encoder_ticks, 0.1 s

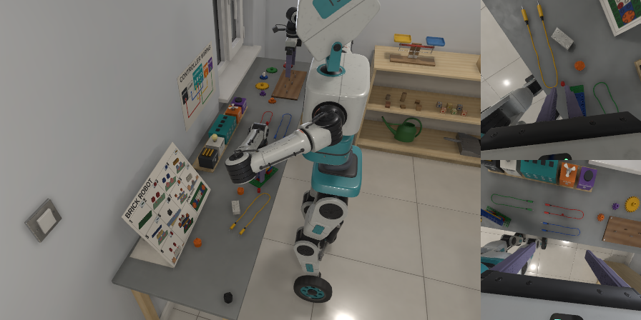R joints 94 97 -66 128 -72 112 -145, 270 -410 1096, 0 0 -100, 0 -100 0, 128. L joints 77 40 -106 128 67 -77 -22, 301 130 835, 0 -1 -100, 92 -40 0, 21. Torso joints 403. Base. Camera 66 1165 1897, 22 -71 -67, -96 -27 -3
3116,3146,1302,3500,1229,3325,394,128,2922,2498,846,3499,2810,1167,1802,21,403,0,0,2048

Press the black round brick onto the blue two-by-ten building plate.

3115,3147,1301,3502,1227,3323,393,128,2946,2619,810,3536,2802,1197,1718,52,404,0,0,2048
